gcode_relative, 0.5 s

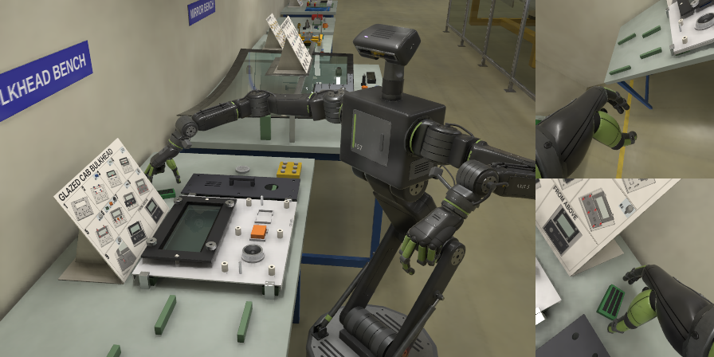R 578 -543 55, -1 1 -100, 96 -26 -1, 88, tips 15 -5 125, 24 98 126, 7 98 126, -10 40 66, -22 39 60. L 376 452 197, 0 0 -100, -98 18 0, 44, tips 15 -17 124, 23 -76 126, 6 -76 125, -10 -40 66, -22 -39 59. Base. Camera 1151 1029 846, -49 -76 -43, -83 55 -1

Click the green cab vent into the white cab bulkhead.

T1 G91 G1 X0.2 Y0.3 Z-10.7 A-0.2 B-0.3 C-0.5 S88.0
T2 G91 G1 X0.0 Y0.0 Z0.0 A0.0 B0.0 C0.0 S44.5
